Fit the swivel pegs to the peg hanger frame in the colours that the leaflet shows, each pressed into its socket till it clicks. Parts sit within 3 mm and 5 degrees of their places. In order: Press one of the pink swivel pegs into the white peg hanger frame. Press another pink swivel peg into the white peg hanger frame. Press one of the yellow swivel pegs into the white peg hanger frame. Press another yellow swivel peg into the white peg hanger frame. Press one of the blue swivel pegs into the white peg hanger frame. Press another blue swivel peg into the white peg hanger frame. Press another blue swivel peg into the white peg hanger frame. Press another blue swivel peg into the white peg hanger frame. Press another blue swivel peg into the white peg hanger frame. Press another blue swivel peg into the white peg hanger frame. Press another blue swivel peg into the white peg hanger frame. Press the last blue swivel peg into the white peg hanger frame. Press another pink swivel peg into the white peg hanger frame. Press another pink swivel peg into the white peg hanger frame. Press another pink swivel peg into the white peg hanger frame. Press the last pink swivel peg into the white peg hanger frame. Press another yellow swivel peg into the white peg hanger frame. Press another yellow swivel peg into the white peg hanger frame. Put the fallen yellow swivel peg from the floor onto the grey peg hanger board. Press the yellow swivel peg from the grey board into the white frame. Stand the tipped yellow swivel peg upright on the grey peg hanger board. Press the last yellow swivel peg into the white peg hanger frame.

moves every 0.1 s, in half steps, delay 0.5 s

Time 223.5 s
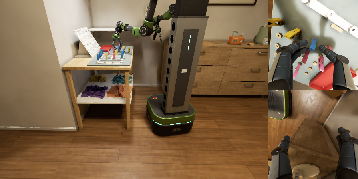C529 R574579741506600503449500586126t500425646i512574647m488574647e607493687 L451590665510599504408511462028t500523645i512478647m488478646e527538613

Lt500495500i500505500m500505500
L502496499t500495500i500505500m500505500
L502490499t500500501i500501500m500505500
L502480499t500501500m500505500
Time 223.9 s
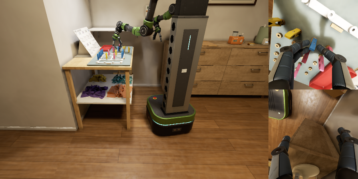C529 R574579741506600503449500586126t500425646i512574647m488574647e607493687 L451590665510599504408511462017t500517645i512483647m488483646e527538613

L503464498m500505500
L502434496t500495498i500504498m500501499
L504406492t500489496i500508497m500504497
L506394474t500485494i500512496m500507496
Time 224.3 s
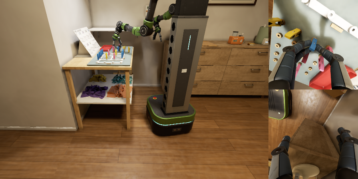C529 R574579741506600503449500586126t500425646i512574647m488574647e607493687 L451590665510599504408511462007t500512646i512487647m488489647e527538613

L511400449t500485493i500514495m500508496
L517428415499498498500i500515494
L522456388t500488494
L526478368499496498500i500516493
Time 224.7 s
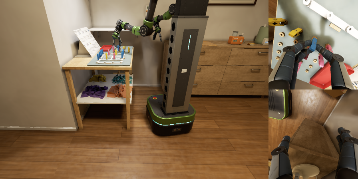C529 R574579741506600503449500586126t500425646i512574647m488574647e607493687 L451585665510599504408511462005t500513646i512487647m488494646e527538613

L529490359499496498500
L529496356
L529498356497496499500
L529498359497496499500
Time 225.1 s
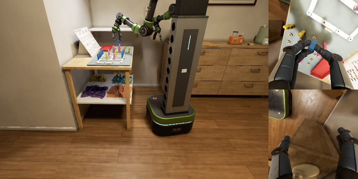C529 R574579741506600503449500586126t500425646i512574647m488574647e607493687 L453568656510599504408511462000t500509644i512487647m488496644e529539610

L529498359t500490496i500515494m500504499
L528498357499496498500t500488495i500516493m500505498
L529500356
L529500356497496499500
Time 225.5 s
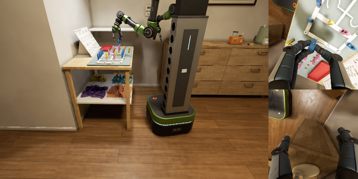C529 R574579741506600503449500586126t500425646i512574647m488574647e607493687 L457566633511599504409512460000t500509644i512487647m488496644e540540601

L529504359496496498500
L526522373
L522544390
L517568423497498499500
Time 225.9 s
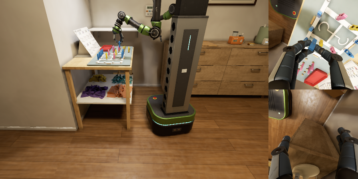C529 R574579741506600503449500586126t500425646i512574647m488574647e607492687 L461566610511599504410512458000t500509645i512487647m488496645e550540598

L511578453
L507570478
L505552489
L502528496
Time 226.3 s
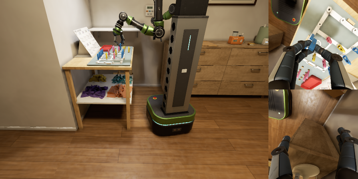C529 R574579741506600503449500586126t500425646i512574647m488574647e607492687 L465568588513599504411513456000t500509645i512487647m488496645e555540601

Lt500493497i500513494m500502499
L502504499
hold
Li500513495
